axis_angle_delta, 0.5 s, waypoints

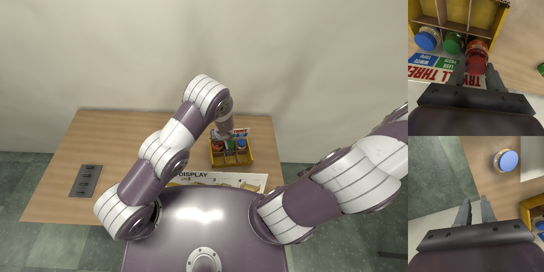R 207 -413 160, 0 0 -100, 16 99 0, 24. L 436 -63 144, 27 4 -96, -14 99 0, 45. Base. Camera 10 -1 908, 51 2 -86, 3 -100 0

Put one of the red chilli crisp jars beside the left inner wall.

right position: 0.0 0.0 0.0
left position: 0.0 0.1 -1.1; rotation: -0.39 -0.92 -0.07 0.1; gripper: 4.0
base: 0.0 0.0 0.0
